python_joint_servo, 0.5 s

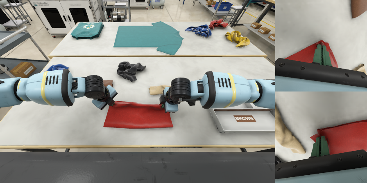R joints 100 40 -101 114 -120 71 172, 461 -144 848, 24 7 -97, -97 2 -24, 2. L joints 100 40 -102 111 62 -67 -54, 479 144 845, 25 -10 -96, 71 -66 25, 2. Torso joints 450. Base. Head 0 52. Camera 163 0 1358, 62 0 -79, 0 -100 0
right.servo_j([1.737, 0.692, -1.761, 1.993, -2.089, 1.235, 2.995])
right.gripper.move(0.002)
left.servo_j([1.748, 0.691, -1.772, 1.933, 1.077, -1.166, -0.938])
left.gripper.move(0.002)
torso.move(0.450)
base.move(0.000, 0.000, 0.000)
head.move(0.000, 0.908)

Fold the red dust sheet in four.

right.servo_j([1.731, 0.691, -1.762, 1.991, -2.096, 1.232, 2.997])
right.gripper.move(0.015)
left.servo_j([1.746, 0.687, -1.772, 1.929, 1.077, -1.165, -0.941])
left.gripper.move(0.013)
head.move(-0.001, 0.907)
